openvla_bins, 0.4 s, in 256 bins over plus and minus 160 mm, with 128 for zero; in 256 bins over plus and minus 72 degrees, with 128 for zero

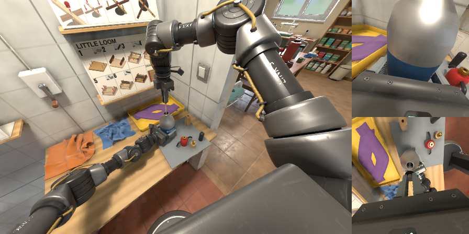R -56 -93 610, 0 71 70, 54 59 -60, 12. L -48 70 786, 64 -41 65, 76 46 -46, 92. Base. Head -22 45. Camera 668, 0 -71 -70

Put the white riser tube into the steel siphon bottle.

128 157 157 128 128 128 17 128 128 128 128 128 128 185 128 128 128 128 128
